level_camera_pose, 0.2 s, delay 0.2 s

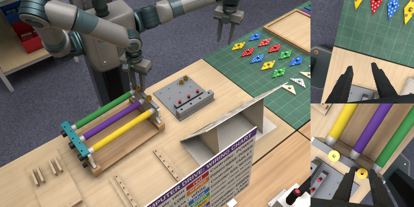R -125 875 844, 0 100 0, -89 0 46, 34. L 304 843 1122, 0 100 0, 86 0 -51, 45. Base. Camera 1902, -4 76 65, 100 6 0
R469719461500600500411500546034 L576711531500600500586500449045 B500500500

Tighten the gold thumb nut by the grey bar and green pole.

R469719461500600500404500473034 L576711530500600500586500449045
